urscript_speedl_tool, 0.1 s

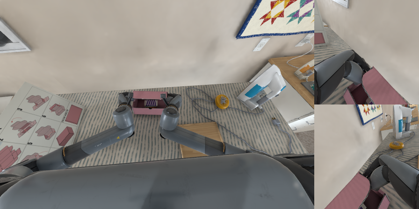R 65 551 386, -41 59 70, 90 12 42, 1, tips 17 35 124, 24 53 125, 6 52 125, -13 48 121. L -138 550 391, 46 59 67, 87 -14 -48, 2, tips 16 -38 124, 24 -57 125, 6 -55 126, -13 -49 122. Base. Head -5 59. Camera 1592, 0 86 51, 100 0 0

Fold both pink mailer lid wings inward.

speedl(in_tool([-0.079, -0.011, 0.005, -0.10, 0.63, -0.34]), a=5) # right
rq_move(255) # right
set_thumb([0.000, 0.000, 0.000]) # right
set_index([0.000, 0.000, 0.000]) # right
set_middle([0.000, 0.000, 0.000]) # right
set_ring([0.000, 0.000, 0.000]) # right
speedl(in_tool([-0.074, 0.016, 0.006, 0.13, 0.64, 0.34]), a=5) # left
rq_move(255) # left
set_thumb([0.000, 0.000, 0.000]) # left
set_index([0.000, 0.000, 0.000]) # left
set_middle([0.000, 0.000, 0.000]) # left
set_ring([0.000, 0.000, 0.000]) # left
set_base([0.000, 0.000, 0.00])
set_head([0.00, 0.00])
